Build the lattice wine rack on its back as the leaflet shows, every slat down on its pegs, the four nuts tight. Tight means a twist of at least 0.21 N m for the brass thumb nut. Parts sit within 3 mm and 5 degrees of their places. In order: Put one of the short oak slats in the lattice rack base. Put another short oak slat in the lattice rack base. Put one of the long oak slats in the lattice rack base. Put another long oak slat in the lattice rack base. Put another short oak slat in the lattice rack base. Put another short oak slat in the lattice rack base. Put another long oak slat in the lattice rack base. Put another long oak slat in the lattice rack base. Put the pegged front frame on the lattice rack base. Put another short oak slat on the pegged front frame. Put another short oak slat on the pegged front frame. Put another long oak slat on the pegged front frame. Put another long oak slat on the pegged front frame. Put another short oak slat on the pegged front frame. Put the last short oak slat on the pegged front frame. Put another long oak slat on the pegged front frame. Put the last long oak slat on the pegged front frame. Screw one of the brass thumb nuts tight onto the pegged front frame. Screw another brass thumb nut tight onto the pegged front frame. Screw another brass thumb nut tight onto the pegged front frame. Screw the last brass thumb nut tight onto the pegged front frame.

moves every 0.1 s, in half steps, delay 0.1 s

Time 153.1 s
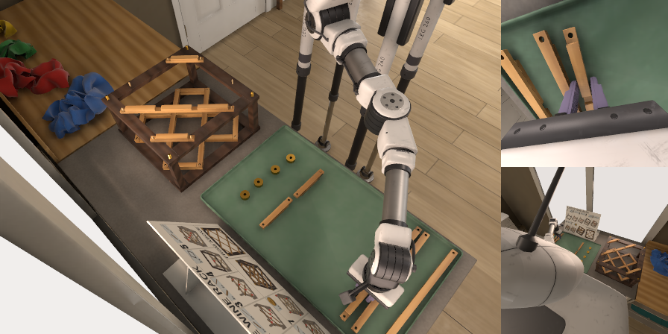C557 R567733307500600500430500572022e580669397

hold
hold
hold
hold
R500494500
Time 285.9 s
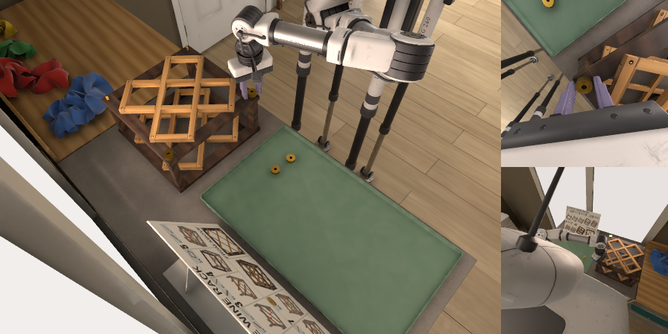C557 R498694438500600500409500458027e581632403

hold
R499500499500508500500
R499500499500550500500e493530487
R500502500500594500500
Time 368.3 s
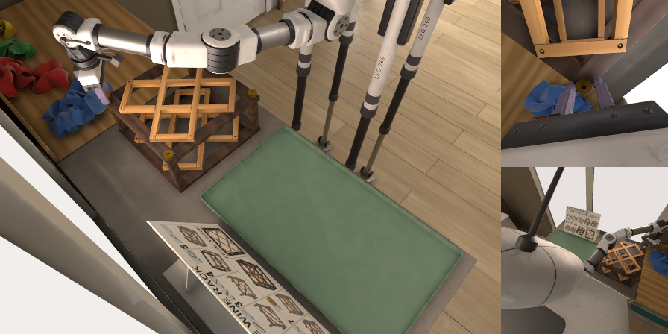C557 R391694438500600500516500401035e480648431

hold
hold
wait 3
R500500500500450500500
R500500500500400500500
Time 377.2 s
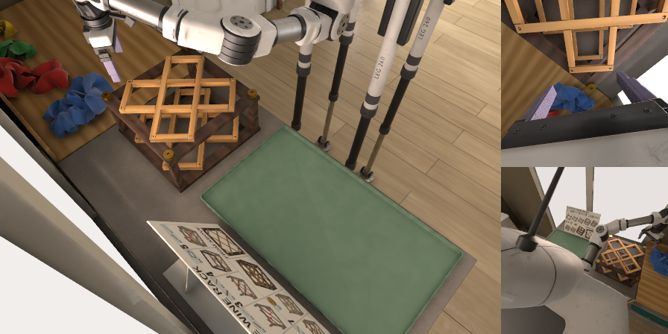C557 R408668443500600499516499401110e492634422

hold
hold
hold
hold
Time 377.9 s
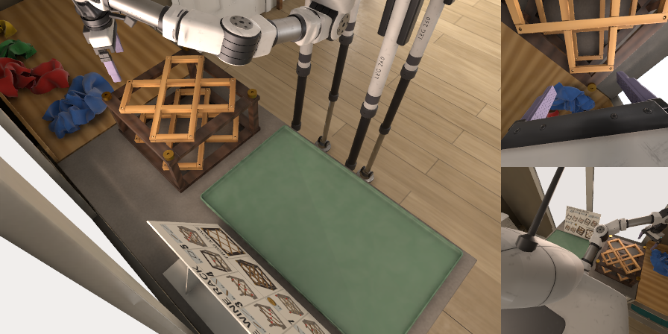C557 R408668443501600500516500401110e492634422

done
